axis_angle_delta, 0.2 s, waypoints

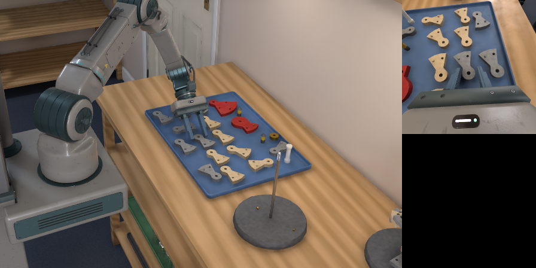R 514 154 23, -1 -71 -70, -100 2 0, 39. Base. Camera -186 -1152 1024, 40 73 -56, 89 -46 3

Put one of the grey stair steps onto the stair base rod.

position: 0.0 0.0 0.0; gripper: 2.1
base: 0.0 0.0 0.0
